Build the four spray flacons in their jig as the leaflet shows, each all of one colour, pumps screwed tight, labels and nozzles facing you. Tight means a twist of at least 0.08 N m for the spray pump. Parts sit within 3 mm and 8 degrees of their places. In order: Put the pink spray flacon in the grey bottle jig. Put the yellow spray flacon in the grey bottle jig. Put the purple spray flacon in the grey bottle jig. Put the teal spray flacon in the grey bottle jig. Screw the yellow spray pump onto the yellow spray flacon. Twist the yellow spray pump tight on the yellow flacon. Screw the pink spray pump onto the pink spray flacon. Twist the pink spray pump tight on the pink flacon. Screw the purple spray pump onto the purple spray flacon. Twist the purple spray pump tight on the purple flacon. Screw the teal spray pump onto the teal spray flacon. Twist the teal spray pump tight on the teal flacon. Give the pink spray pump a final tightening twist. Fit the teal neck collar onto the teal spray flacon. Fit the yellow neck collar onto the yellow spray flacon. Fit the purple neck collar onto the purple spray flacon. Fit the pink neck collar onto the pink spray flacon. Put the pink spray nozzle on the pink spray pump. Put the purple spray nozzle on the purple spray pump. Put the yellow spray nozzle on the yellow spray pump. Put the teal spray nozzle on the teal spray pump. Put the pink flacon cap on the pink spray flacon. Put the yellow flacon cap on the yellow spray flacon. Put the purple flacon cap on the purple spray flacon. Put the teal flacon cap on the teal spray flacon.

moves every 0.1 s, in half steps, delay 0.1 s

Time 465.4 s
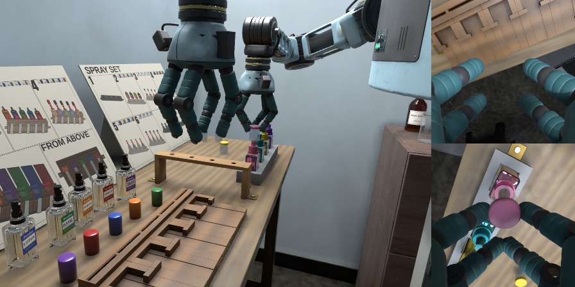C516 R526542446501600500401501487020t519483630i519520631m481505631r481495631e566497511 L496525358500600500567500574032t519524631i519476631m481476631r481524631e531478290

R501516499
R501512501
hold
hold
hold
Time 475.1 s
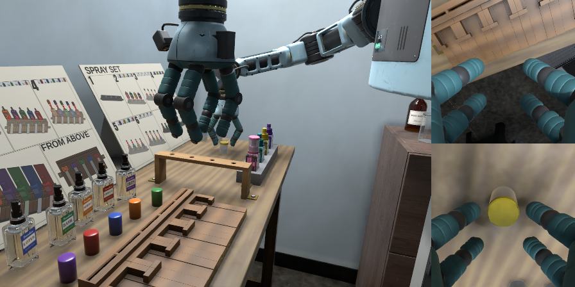C516 R510567501501600500400501504038t519473631i519527631m481527631r481473631e582492518 L496525358500600500567500574032t519524631i519476631m481476631r481524631e531478290

hold
Rt500505500i500495500m500495500r500505500
hold
Rt500505500r500505500
Rt500505500i500495500m500495500r500505500
Rt500505500i500495500m500496500r500505500
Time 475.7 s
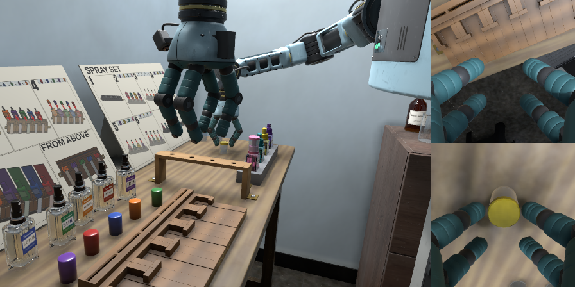C516 R511567501501600500400501504029t519478631i519523631m481523631r481477631e583492518 L496525358500600500567500574032t519524631i519476631m481476631r481524631e531478290

Rt500505500m500496500r500505500
Rt500500499i500501500m500496500r500505500
Rt500499500m500496500r500505500
Rm500496500r500505500
Ri500499500m500496500r500505500
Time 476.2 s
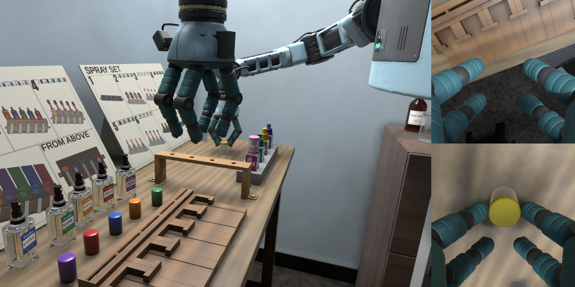C516 R511567501501600500400501504025t519481631i519522631m481517631r481484631e583492518 L496525358500600500567500574032t519524631i519476631m481476631r481524631e531478290

Rm500496500r500505500
Rm500496500r500505500
Rm500496500r500505500
Rm500496500r500505500
Rm500496500r500505500
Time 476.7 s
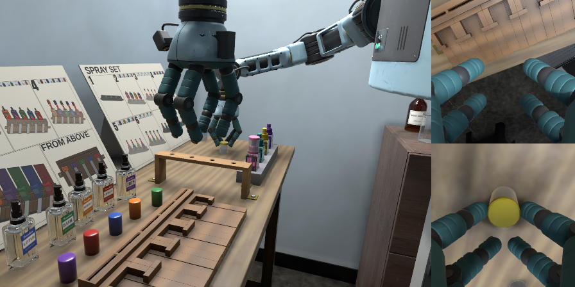C516 R510567501501600500400501504025t519480631i519522631m481512631r481491631e583492518 L496525358500600500567500574032t519524631i519476631m481476631r481524631e531478290

Rt500504499i500495499m500497499r500504498
Rt500509497i500487496m500491496r500510495
Rt500513495i500481493m500485492r500515491
Ri500481493m500484492r500515492
hold
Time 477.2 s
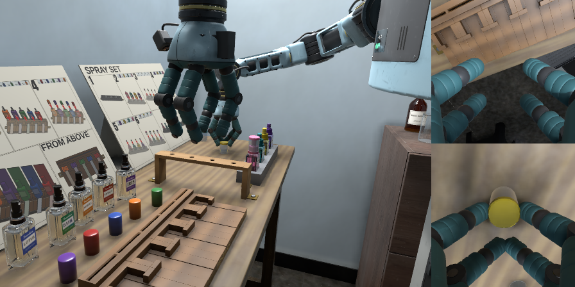C516 R511567501501600500400501504021t519482630i519520631m481508630r481496630e583492518 L496525358500600500567500574032t519524631i519476631m481476631r481524631e531478290

Rr500514492
Rm500486493
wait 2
R501494499
R501486499
R503468497
R505448494
R515428489
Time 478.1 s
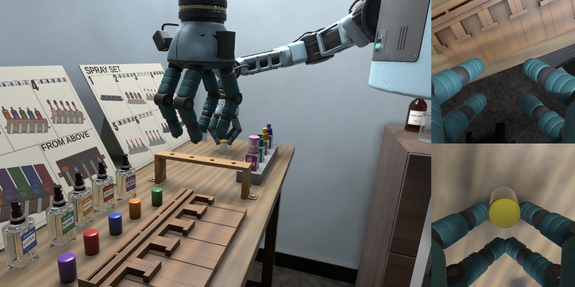C516 R510565501501600500400501504020t519483630i519520631m481507630r481496630e583492519 L496525358500600500567500574032t519524631i519476631m481476631r481524631e531478290

R525416482
R541414473
R555420461
R566424455
R570432451
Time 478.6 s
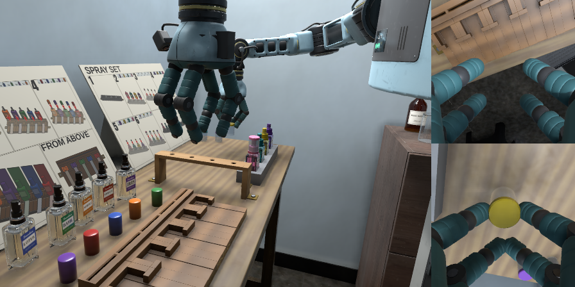C516 R516550497500600500400500504020t519483630i519520631m481507630r481496630e588485521 L496525358500600500567500574032t519524631i519476631m481476631r481524631e531478290

R573448450
R573466448
R571484446
R570494448
R559500457
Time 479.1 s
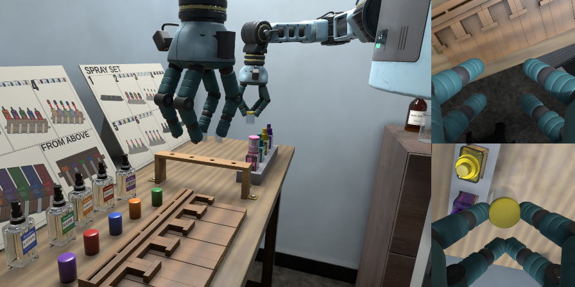C516 R530540487500600501400500504020t519483630i519520631m481507630r481496630e598477522 L496525358500600500567500574032t519524631i519476631m481476631r481524631e531478290

R548504466
R530504479
hold
hold
hold
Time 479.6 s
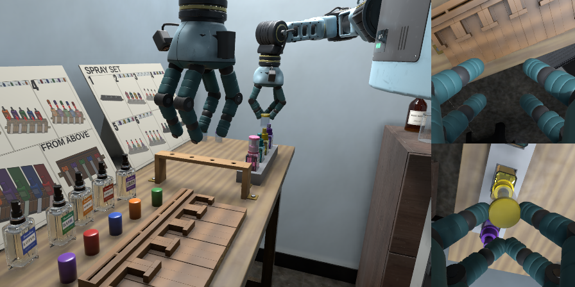C516 R538540480501600500400501504020t519483630i519520631m481507630r481496630e602474522 L496525358500600500567500574032t519524631i519476631m481476631r481524631e531478290

hold
R503502500
R501506501
R500512500
R500514500t500510497i500481492
R500516500
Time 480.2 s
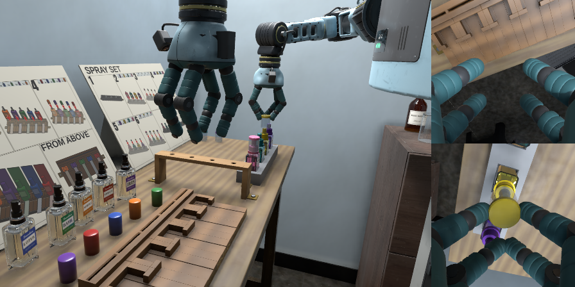C516 R539541480501600500400501504020t519483630i519520631m481507630r481496630e601474522 L496525358500600500568500574032t519524631i519476631m481476631r481524631e531478290

R500516500
R501516499
R501512499
hold
hold
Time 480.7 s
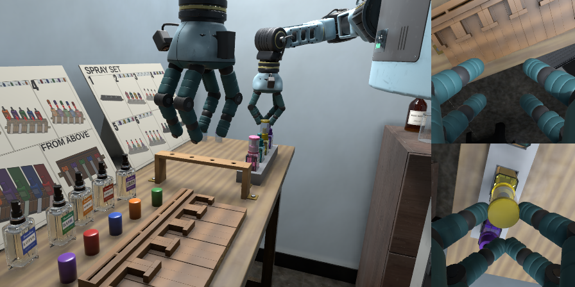C516 R538544481501600500400501504020t519482631i519519630m481507630r481496630e601475522 L496525358500600500567500574032t519524631i519476631m481476631r481524631e531478290

R501500499
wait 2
R503502500
R503504500
R503506500
R503506500
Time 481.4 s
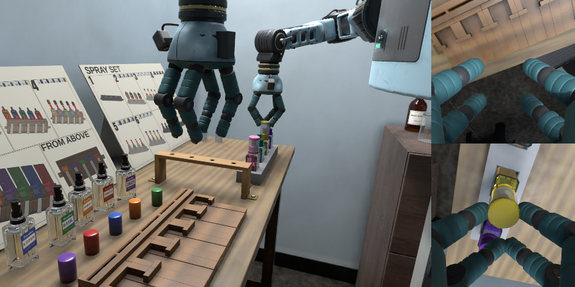C516 R538545481501600500400501504020t519482631i519519630m481507630r481496630e601475522 L496525358500600500567500574032t519524631i519476631m481476631r481524631e531478290

R501508499
R501508499
R501506499
hold
hold
